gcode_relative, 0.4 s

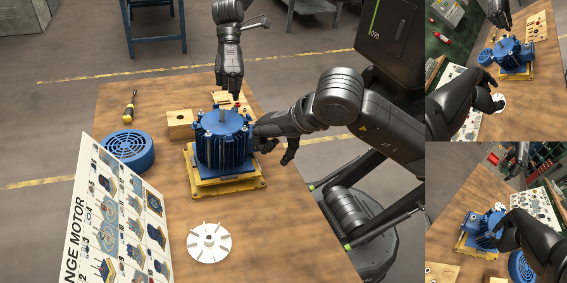R 506 -1 228, 0 0 -100, 18 98 0, 3, tips 15 33 124, 16 59 125, 7 44 67, -10 42 59, -22 40 54. L 495 283 243, 0 0 -100, -57 82 0, 22, tips 15 -21 124, 15 -72 125, 6 -44 74, -10 -40 66, -21 -39 59. Base. Camera 720 756 702, -15 -76 -64, -98 20 -1

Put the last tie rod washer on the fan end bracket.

T1 G91 G1 X-0.8 Y5.2 Z-17.9 A0.0 B0.0 C0.0 S0.0
T2 G91 G1 X0.0 Y-0.1 Z0.0 A0.0 B0.0 C0.0 S21.9
